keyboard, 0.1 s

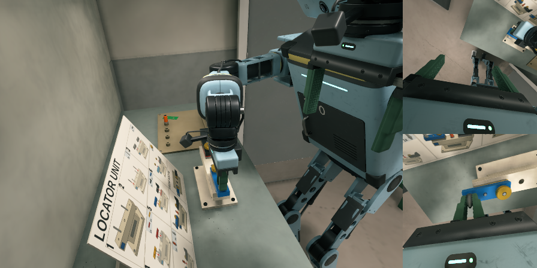R 31 427 460, -1 100 1, -16 -1 99, 13. L 193 168 299, 0 100 0, -36 0 93, 110. Base. Camera 1407, -3 51 86, 100 5 0

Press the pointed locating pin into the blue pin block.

R> x13
